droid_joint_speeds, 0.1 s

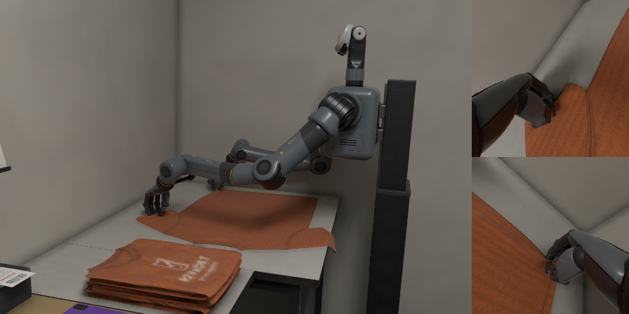R joints 19 12 -14 86 7 -65 16, 639 -208 15, -2 -1 -100, 100 7 -2, 2, tips 18 45 117, 25 61 122, 6 65 122, -14 66 121. L joints 35 25 -19 65 44 -56 -16, 703 239 15, 0 -1 -100, -88 47 0, 2, tips 19 -44 118, 25 -60 122, 6 -65 122, -14 -66 121. Torso joints 685. Base. Camera -95 1738 550, 31 -93 -18, -95 -32 3

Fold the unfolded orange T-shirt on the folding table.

[-0.02, 0.00, 0.00, 0.01, -0.01, 0.01, 0.00, 0.93, -0.002, -0.015, 0.006, 0.000, 0.000, 0.000, 0.000, 0.000, 0.000, -0.003, -0.012, 0.000, -0.03, 0.01, 0.01, 0.03, 0.00, 0.00, 0.00, 0.94, -0.002, 0.016, 0.008, 0.000, -0.011, 0.004, 0.000, 0.008, 0.010, 0.001, 0.012, 0.000, 0.000, 0.000, 0.000, 0.00]
